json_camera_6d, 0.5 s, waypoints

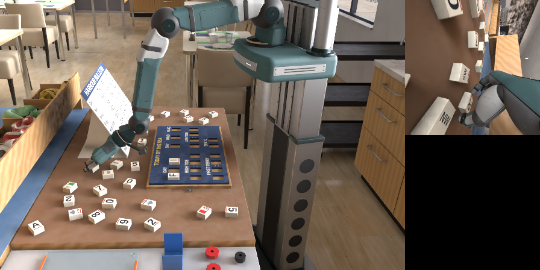R -397 112 1402, -59 48 65, -54 36 -76, 33, tips 15 13 124, 15 80 125, 7 43 74. Base. Camera 1540, 2 -90 -44
{"arm": {"position": [-0.397, 0.112, 1.402], "rotation": [0.596, 0.802, -0.042, -0.539, 0.361, -0.761], "gripper": 0.033, "thumb": [0.015, 0.013, 0.124], "index": [0.015, 0.080, 0.125], "middle": [0.007, 0.043, 0.074]}, "base": [0.000, 0.000, 0.000]}

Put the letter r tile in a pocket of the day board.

{"arm": {"position": [-0.398, 0.112, 1.402], "rotation": [0.596, 0.802, -0.042, -0.540, 0.361, -0.760], "gripper": 0.006, "thumb": [0.015, 0.022, 0.124], "index": [0.016, 0.070, 0.124], "middle": [0.007, 0.043, 0.073]}, "base": [0.000, 0.000, 0.000]}
